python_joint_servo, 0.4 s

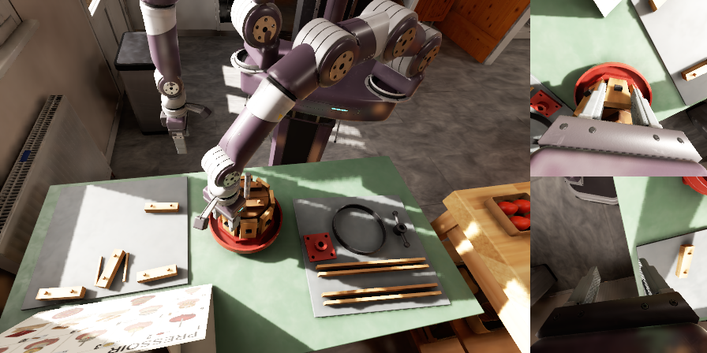R joints 54 8 76 91 2 4 16, 202 -384 132, 0 0 -100, 95 32 0, 70. L joints -42 66 14 57 1 43 -164, 444 -160 143, -1 -1 -100, -43 -90 1, 45. Torso joints 881. Base. Camera 744 -41 760, -60 -6 -80, -22 97 9
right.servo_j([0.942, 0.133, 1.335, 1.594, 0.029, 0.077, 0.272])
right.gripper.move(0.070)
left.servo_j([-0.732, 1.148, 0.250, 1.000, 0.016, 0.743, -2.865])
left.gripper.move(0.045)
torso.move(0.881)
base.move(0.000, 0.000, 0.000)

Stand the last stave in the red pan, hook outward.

left.servo_j([-0.735, 1.163, 0.249, 0.990, 0.003, 0.742, -2.852])
left.gripper.move(0.056)
